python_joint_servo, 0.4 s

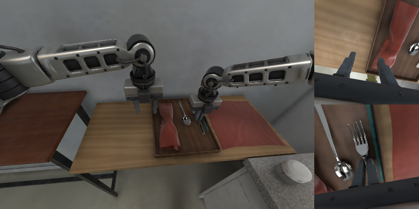R joints 102 45 -123 102 -86 65 -126, 439 -224 26, 0 0 -100, -1 -100 0, 7. L joints 91 17 -88 97 -89 92 80, 410 7 130, 0 0 -100, -1 -100 0, 50. Torso joints 479. Base. Head -5 45. Camera 121 -7 444, 70 -6 -71, -9 -100 0
right.servo_j([1.778, 0.792, -2.144, 1.785, -1.509, 1.127, -2.194])
right.gripper.move(0.007)
left.servo_j([1.582, 0.288, -1.530, 1.690, -1.557, 1.613, 1.391])
left.gripper.move(0.050)
torso.move(0.479)
base.move(0.000, 0.000, 0.000)
head.move(-0.088, 0.785)

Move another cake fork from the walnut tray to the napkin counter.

right.servo_j([1.859, 0.873, -2.123, 1.826, -1.466, 1.210, -2.133])
right.gripper.move(0.005)
